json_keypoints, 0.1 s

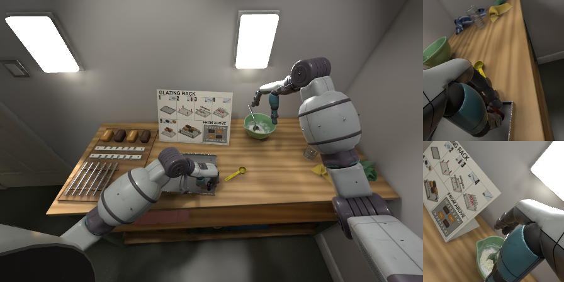R 741 -121 281, 0 0 -100, 82 57 0, 119, tips 21 -14 152, 30 130 154, 6 130 155. L 459 89 48, -2 -2 -100, -59 81 -1, 6, tips 21 -45 153, 34 -72 155, 9 -71 155. Base. Camera 110 14 726, 67 12 -73, 17 -99 0
{"right": {"points": [741.3, -121.6, 401.0, 684.0, -161.1, 281.0, 798.0, -81.5, 281.0], "thumb": [21.3, -13.5, 151.9], "index": [29.9, 129.6, 153.6], "middle": [5.8, 130.3, 154.5]}, "left": {"points": [461.2, 91.7, 167.6, 451.5, 99.6, 47.5, 467.1, 78.3, 47.7], "thumb": [21.2, -44.9, 152.8], "index": [33.7, -72.3, 154.6], "middle": [8.5, -71.1, 154.5]}, "base": [0.0, 0.0, 0.000]}

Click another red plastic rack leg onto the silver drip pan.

{"right": {"points": [740.5, -121.6, 401.4, 683.4, -161.1, 281.4, 797.4, -81.6, 281.5], "thumb": [21.3, -13.4, 152.0], "index": [30.0, 129.5, 153.6], "middle": [5.7, 130.2, 154.5]}, "left": {"points": [459.9, 91.6, 166.2, 451.8, 96.9, 46.2, 463.6, 80.8, 46.3], "thumb": [21.2, -52.5, 150.3], "index": [33.3, -66.9, 152.6], "middle": [8.5, -67.2, 152.6]}, "base": [0.0, -0.1, 0.000]}
